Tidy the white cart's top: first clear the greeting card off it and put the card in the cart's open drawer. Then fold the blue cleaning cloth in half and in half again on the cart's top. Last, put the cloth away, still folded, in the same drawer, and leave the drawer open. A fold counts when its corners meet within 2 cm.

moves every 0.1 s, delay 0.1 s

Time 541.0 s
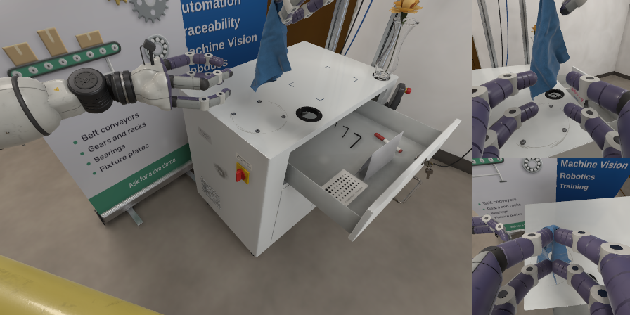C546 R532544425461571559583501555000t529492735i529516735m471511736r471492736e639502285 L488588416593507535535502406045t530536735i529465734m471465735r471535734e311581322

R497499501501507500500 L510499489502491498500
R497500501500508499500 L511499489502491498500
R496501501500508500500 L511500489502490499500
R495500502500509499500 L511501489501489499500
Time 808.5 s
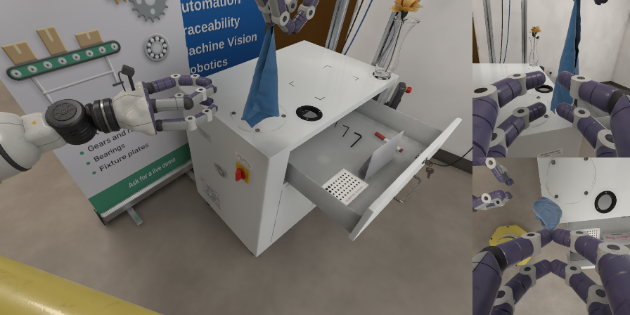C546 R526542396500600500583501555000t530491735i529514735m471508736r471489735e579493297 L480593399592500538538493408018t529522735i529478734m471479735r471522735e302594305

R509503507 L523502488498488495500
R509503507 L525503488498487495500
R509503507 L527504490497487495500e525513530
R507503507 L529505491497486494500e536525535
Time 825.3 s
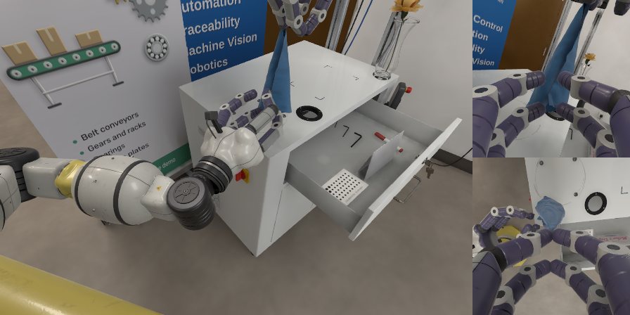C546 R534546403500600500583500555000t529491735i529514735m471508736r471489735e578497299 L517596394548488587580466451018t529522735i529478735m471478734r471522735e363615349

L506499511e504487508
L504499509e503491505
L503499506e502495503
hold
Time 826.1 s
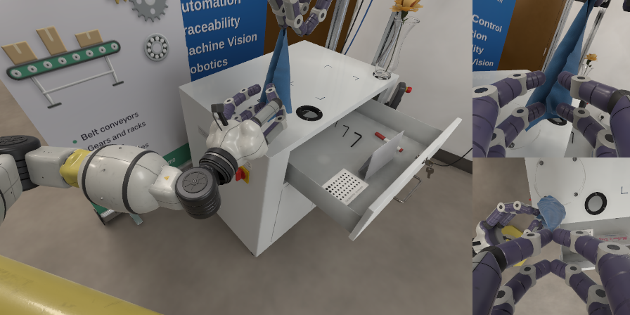C546 R534545403500600500583500555000t529491735i529514735m471508736r471489735e578497299 L520595399548488587580466451018t529522735i529478735m471478734r471522735e365609352

hold
hold
hold
hold
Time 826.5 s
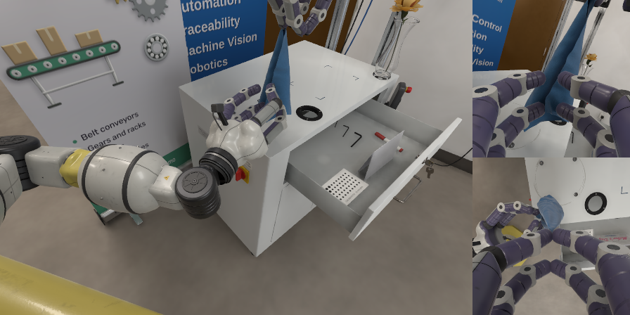C546 R534545403500600500583500555000t529491735i529514735m471508736r471489735e578497299 L520595399548488587580466451018t529522735i529478735m471478734r471522735e365609352

hold
hold
hold
hold
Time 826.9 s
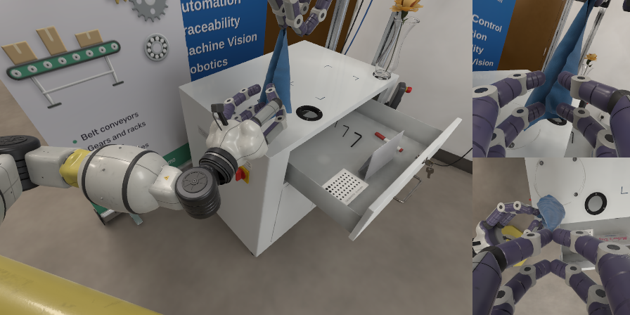C546 R534545403500600500583500555000t529491735i529514735m471508736r471489735e578497299 L520595399548488587580466451018t529522735i529478735m471478734r471522735e365609352

hold
hold
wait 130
L499500501t500495500i500505500m500505500r500495500
L499501502
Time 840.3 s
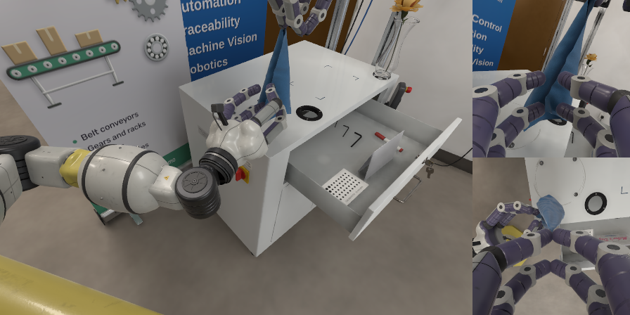C546 R534546403500600500583500555000t529491735i529514736m471508736r471489735e578497299 L520595399548488587580466451018t529522735i529478735m471478734r471522735e365609352

L498501502t500494500i500505500m500505500r500494500
Lt500495500i500505500m500505500r500494500
L499500501t500495500i500505500m500505500r500495500
Lt500495500i500505500m500505500r500494500
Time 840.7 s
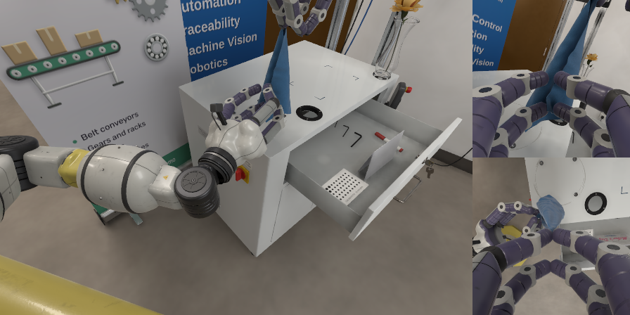C546 R534546403500600500583500555000t529491735i529514736m471508736r471489735e578497299 L519596400548488587580466451005t529515735i529484735m471484735r471515735e364609352

Lt500495500i500505500m500505500r500494500
Lt500495500i500505500m500505500r500494500
Lt500494499i500506499m500507499r500493499
R500500500500501500500 Lt500497499i500503499m500504498r500495498
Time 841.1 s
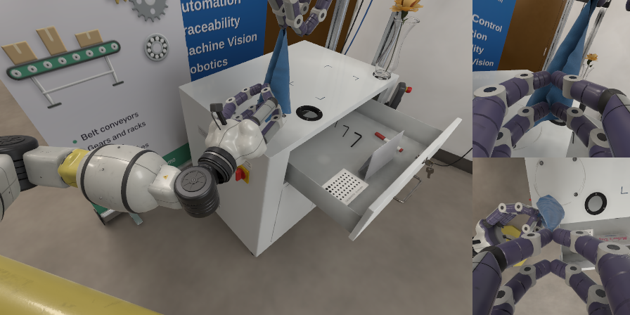C546 R534545403500600500583500555000t529491735i529514736m471508736r471489735e578497299 L519596400548488587580466451000t529510736i529488736m471486736r471512736e364609352

R500500500501502501500 L498499499501500501500t500493497i500510496m500511496r500489495
R499500499501504501500 L496497498502501502500t500489495i500517493m500518493r500482492
R499500498502508502500 L493494496503502504500t500484492i500524489m500525489r500475488
R497501498504511504500 L490493495503503505500t500484492m500525488r500474487
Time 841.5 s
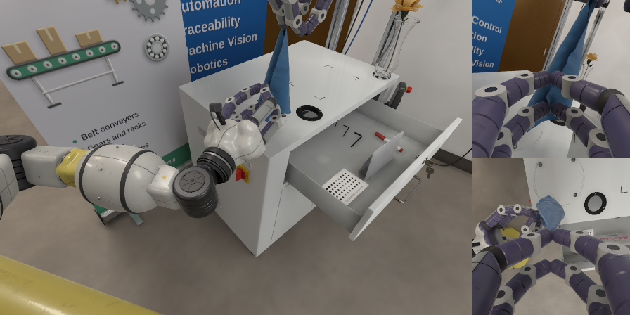C546 R534546403500600501585500552000t529491735i529514736m471508736r471489735e580496299 L518595400549487586581468450000t529509735i529489736m471487736r471511737e362608352

R499501498505514505500 L488491494504504507500r500474488
R498501497506516506500 L486489493505504508500t500484493e471469497
R497501497506516506500 L484488493506505509500e472459497
R497501497506517506500 L484488494506505509500
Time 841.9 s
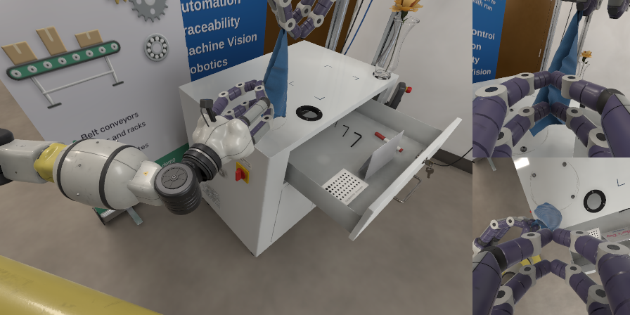C546 R533547402496600508594501534000t530491735i529514736m471508736r471489735e591491295 L514591397554487583580479444000t529509735i529489736m471487736r471511736e353600350

R497501497505517507500 L484489494505505508500e468479486
R497501498505517507500 L484490496504505508500e467483483
R498501498504516506500e517488487 L485489499504506507500e467482481
R497501498503517507500 L486489502503507505500
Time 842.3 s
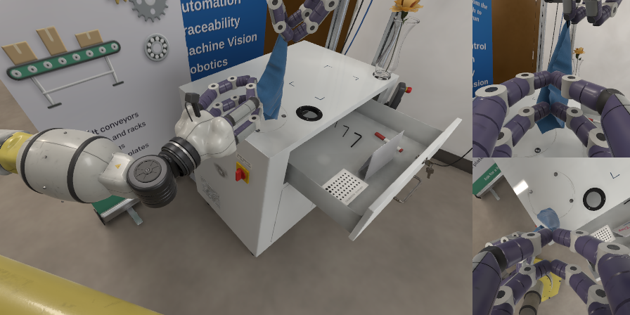C546 R531547402492598519599507509000t530491735i529514736m471508736r471489735e602485289 L507587394561487578578494438000t529508735i529489736m471487736r471511736e339589346

R496500499502516508500 L487492506501508503500
R498502501501516507500 L488492511500509501500
R497502501501516507500 L488492513500510501500
R495501501501517508500 L487493514500510501500
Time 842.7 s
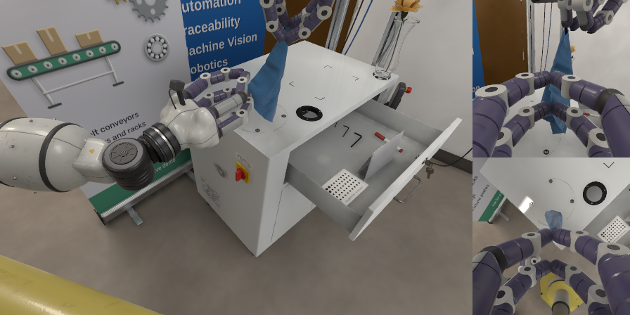C546 R529548402488596525597516484000t530492735i529514736m471508736r471489735e606481284 L502583396570489571571500430000t529508735i529489736m471487736r471511736e326581337

R496500500501516508500e504492492 L488493513500510501500
R498501501500516507500 L488493514499509500500
R497501500500517507500 L487492514499509500500
R496501500501517507500 L487492514500510501500
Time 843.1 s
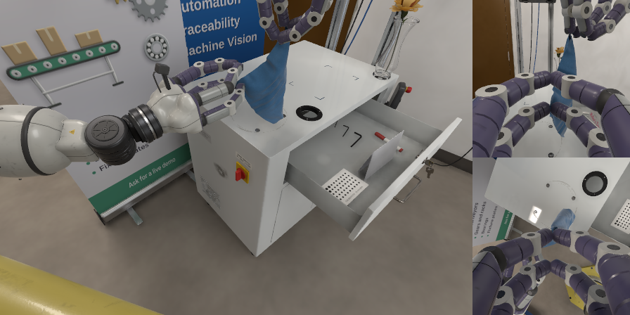C546 R527548402485594530588527460000t530491735i529514736m471508736r471489735e608478281 L498579401579489560560500420000t529508735i529489736m471487736r471511736e316577328

R496502500501516507500 L488492513500510501500
R496501501501516507500 L489494514499509501500
R497501501501513506500 L491495512499507500500
R499501500500510505500 L493496509500505500500
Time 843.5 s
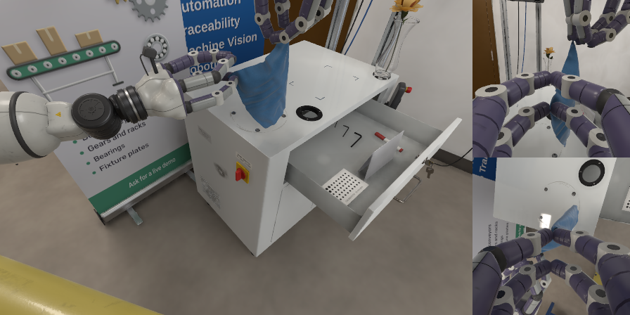C546 R525549403484592535571536440000t530491735i529514736m471508736r471489735e608475278 L493576406587491548548500412000t529508735i529489736m471487736r471511736e311577322

R499500500500508504500 L495496508500504500500
R498500501500509504500 L496495509500503501500
R497502501499512506500 L495495512499504502500
R498503501499514508500e498493494 L495492515499505503500
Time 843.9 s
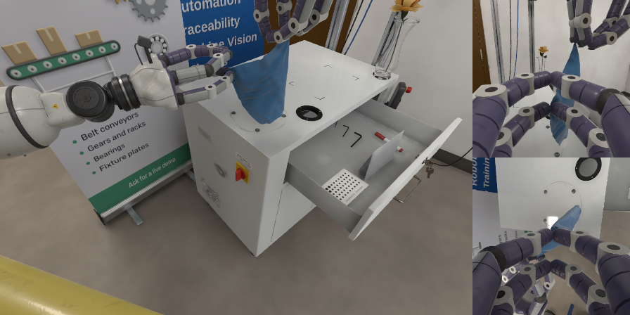C546 R525549403483591538559541430000t530491735i529514736m471508736r471489735e609473276 L491575410591493541542500409000t529508735i529489736m471487736r471511736e310585320

R498503502499515509500 L495493517499505504500
R498502502498515510500 L497489517499505505500
R499502502498515510500 L498490517498505505500
R499502502499515510500 L497490517498505505500
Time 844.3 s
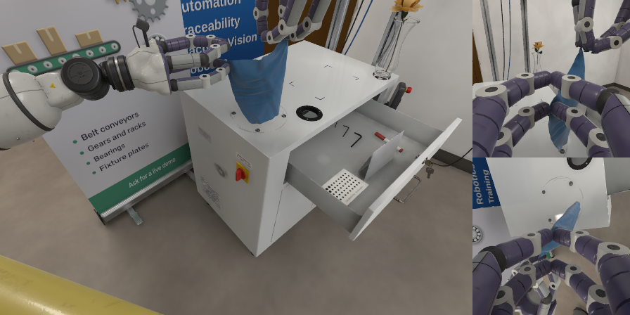C546 R524550404480589540536545418000t530492735i529514736m471508736r471489735e608471274 L489571416594500533533501406000t529508735i529489736m471487736r471511736e314591322

R498503501498516510500 L497491517498505505500
R498503501498515509500 L497491517498505506500
R498503502498515509500 L498491517498505506500
R498503502498515510500 L498491516499504506500
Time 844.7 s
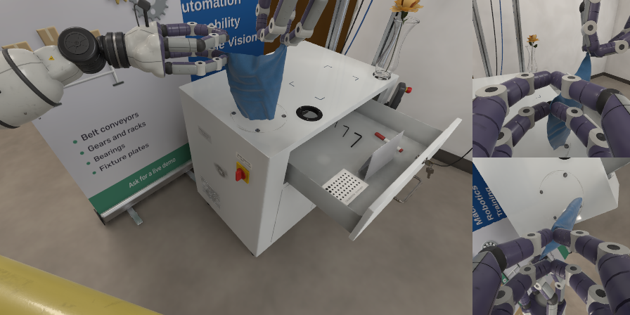C546 R523551405477587543508546412000t530492735i529514736m471508736r471489735e608469271 L488568423597509525525500403000t529508735i529489736m471487736r471511736e320590329

R498503501498515510500 L499491516499504507500
R499505502498514510500 L500492516498503508500
R499507502498514511500 L501494515498502509500
R500508501497514512500e502496495 L503496514498502511500
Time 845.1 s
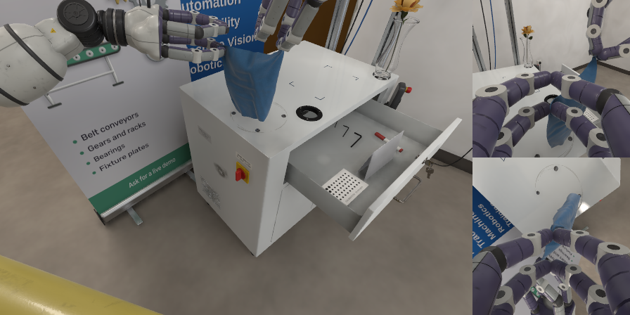C546 R522553406475585546481542411000t530492735i529514736m471508736r471489735e607467269 L488565429597519517517500402000t529508735i529489736m471487736r471511736e327586337

R499509500497513512500 L505497512498501512500
R500509501497513512500 L505498513499501513500
R500511500496513512500 L505498512499501513500
R499510501497513513500 L506498513498501513500
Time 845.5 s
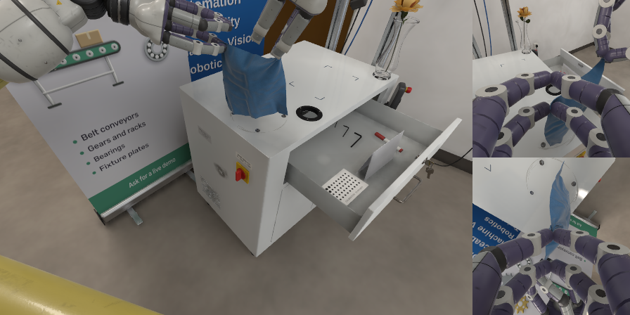C546 R521557407470582548456532416000t530492735i529514736m471508736r471489735e607466268 L489564435593534513514500401000t529508735i529489736m471487736r471511736e335578345

R499511501497513513500 L506498512498501513500
R499511500496513512500 L506498512499501513500
R499510500496512512500 L506498512499501513500
R499510500497512512500 L506498512499500513500
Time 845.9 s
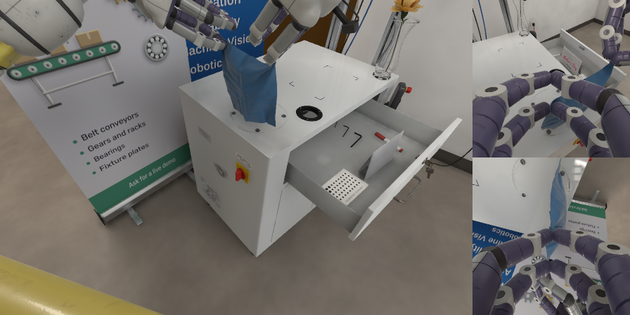C546 R520561407464579550435517426000t530492735i529514736m471508736r471489735e608465267 L491564440586551509511500401000t529508735i529489736m471487736r471511736e346569353

R500509500497511511500 L506498511499500512500
R500507500498509508500t500515493 L505498508499500510500
R499504500499506505500 L503499506500500507500
R499503499499504503500 L501500504501500504500
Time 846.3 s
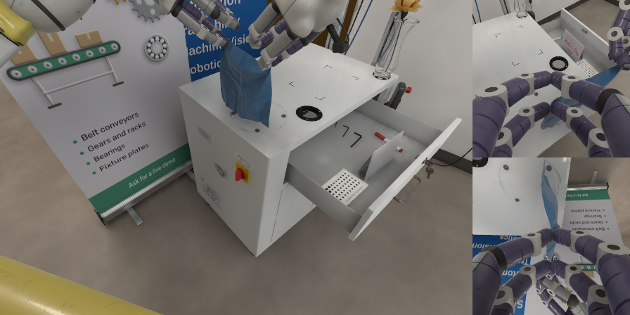C546 R520565408461575553421503438000t530492735i529515736m471508736r471489735e609464266 L493564444577564506509499400000t529508735i529489736m471487736r471511736e357560359

hold
L500500500500499501500
hold
hold
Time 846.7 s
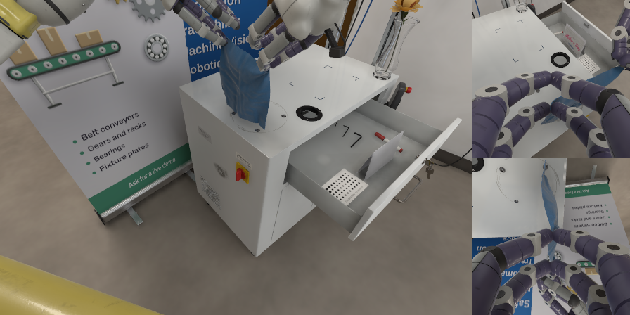C546 R520566408461574554419500441000t530492735i529515736m471508736r471489735e608464265 L493564445574567507509500400000t529508735i529489736m471487736r471511736e360558360

hold
hold
L500500500
hold
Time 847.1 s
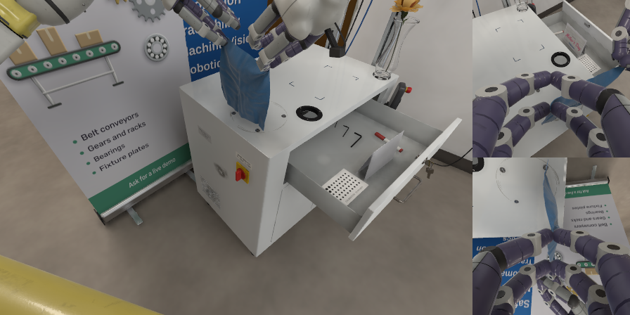C546 R520566408461574554419500441000t530492735i529515736m471508736r471489735e608464265 L493564445574567507509500400000t529508735i529489736m471487736r471511736e360558360

hold
hold
hold
hold
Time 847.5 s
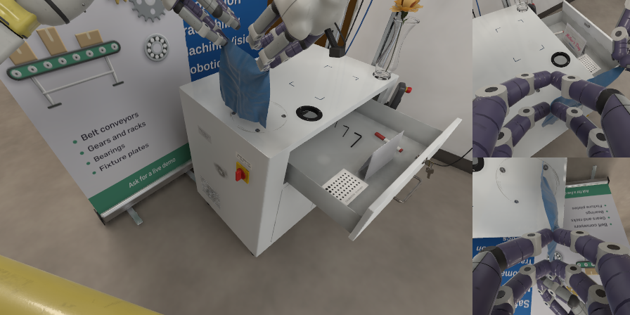C546 R520566408461574554419500441000t530492735i529515736m471508736r471489735e608464265 L493564445574567507509500400000t529508735i529489736m471487736r471511736e360558360

hold
hold
hold
hold
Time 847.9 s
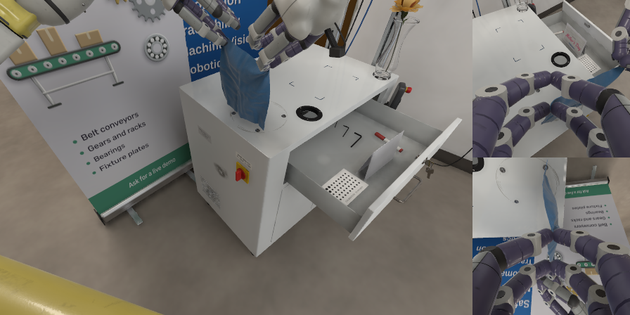C546 R520566408461574554419500441000t530492735i529515736m471508736r471489735e608464265 L493564445574567507509500400000t529508735i529489736m471487736r471511736e360558360

hold
hold
hold
hold
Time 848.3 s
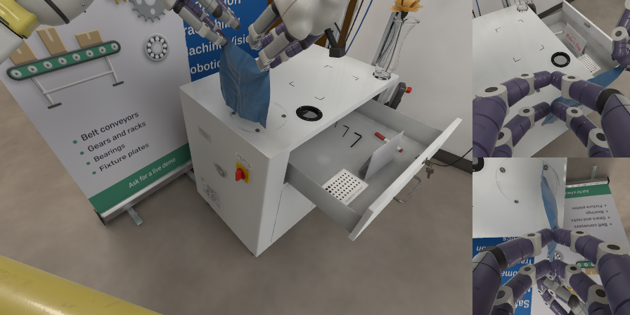C546 R520566408461574554419500441000t530492735i529515736m471508736r471489735e608464265 L493564445574567507509500400000t529508735i529489736m471487736r471511736e360558360

hold
hold
hold
hold
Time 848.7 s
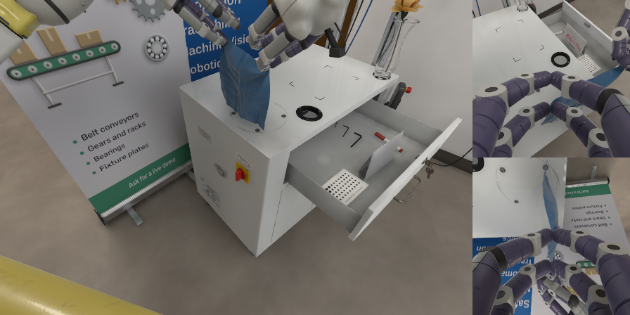C546 R520566408461574554419500441000t530492735i529515736m471508736r471489735e608464265 L493564445574567507509500400000t529508735i529489736m471487736r471511736e360558360

hold
hold
hold
hold
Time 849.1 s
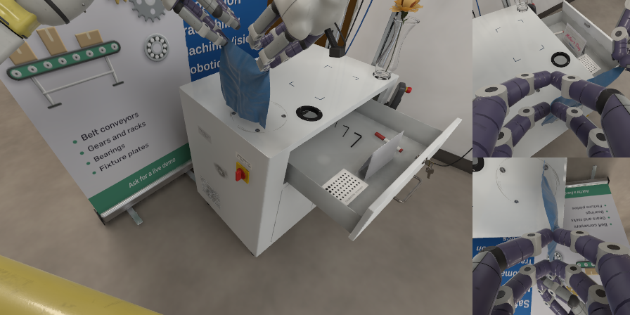C546 R520566408461574554419500441000t530492735i529515736m471508736r471489735e608464265 L493564445574567507509500400000t529508735i529489736m471487736r471511736e360558360

hold
hold
hold
hold
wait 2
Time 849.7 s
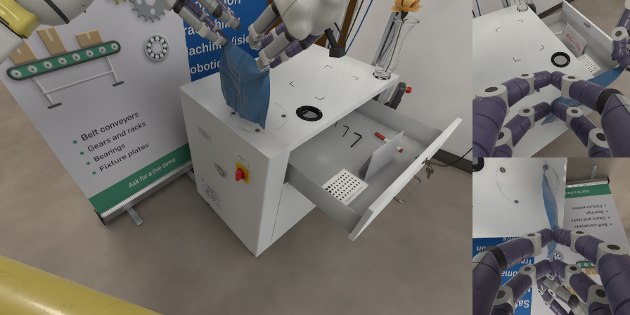C546 R520566408461574554419500441000t530492735i529515736m471508736r471489735e608464265 L493564445574567507509500400000t529508735i529489736m471487736r471511736e360558360

hold
hold
hold
hold
hold
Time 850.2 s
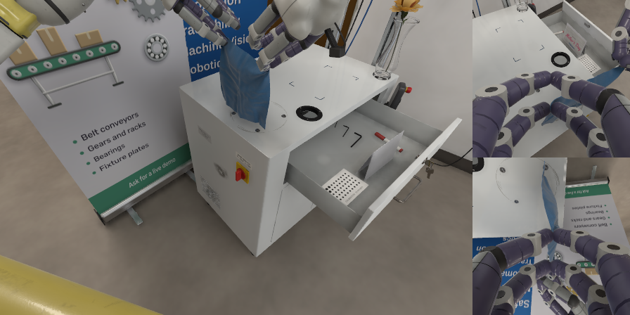C546 R520566408461574554419500441000t530492735i529515736m471508736r471489735e608464265 L493564445574567507509500400000t529508735i529489736m471487736r471511736e360558360

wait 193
R503504503 L504503503
R507508505 L508507506500500501500
R514513510 L514514510500501502500
R518516513 L519517512500500502500
R520518514500500501500 L521519514500500502500
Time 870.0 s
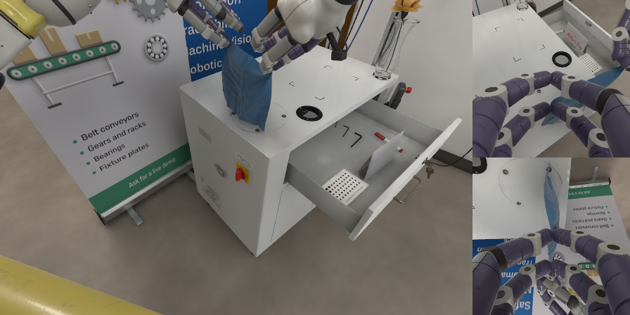C546 R523569410461575554419501441000t530492735i529515736m471508736r471489735e610466267 L496567448573568506509500400000t529508735i529489736m471487736r471511736e364558361

R521519514 L521519515500499502500
R521519514 L521519515500499502500
R520519514 L520519515501499502500
R520520516 L520520517
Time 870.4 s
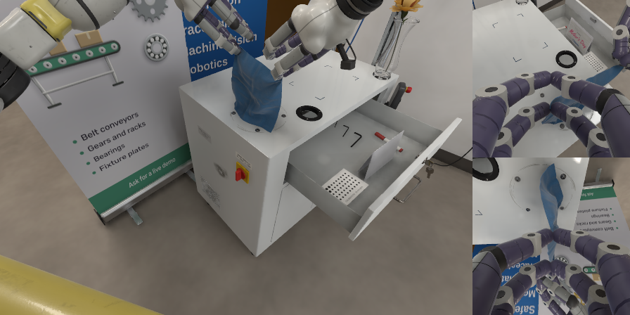C546 R531577416460574554420500441000t530492735i529515736m471508736r471489735e617473273 L505576454571570505508499400000t529508735i529489736m471487736r471511736e374559365

R520521517 L520520518
R520520518 L519520518e521502505
R520521517 L519521518
R520521518 L520521518
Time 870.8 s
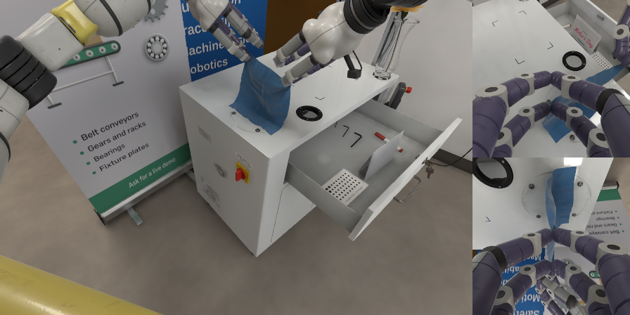C546 R540586423460575553420500440000t530492735i529515736m471508736r471489735e622482279 L514585461571571505508499400000t529508735i529489736m471487736r471511736e386561368

R520522518 L520522519
R520521518 L520521519
R520520518 L520521518
R519520518 L519521518
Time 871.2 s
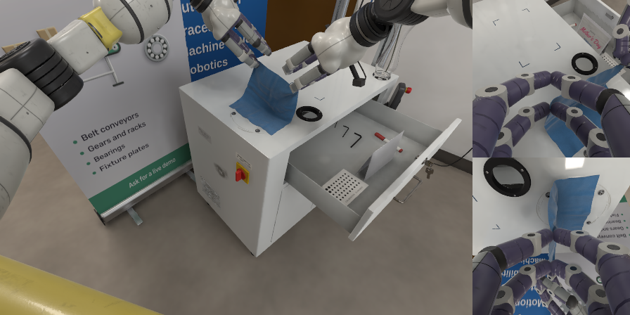C546 R549595431460575553420500440000t530492735i529515736m471508736r471489735e627492284 L522594469571570505508499400000t529508735i529489736m471487736r471511736e399563369

R518520517 L517520518
R511519511 L511518513
R503516503 L504515505501499502500
R492513495 L492512496
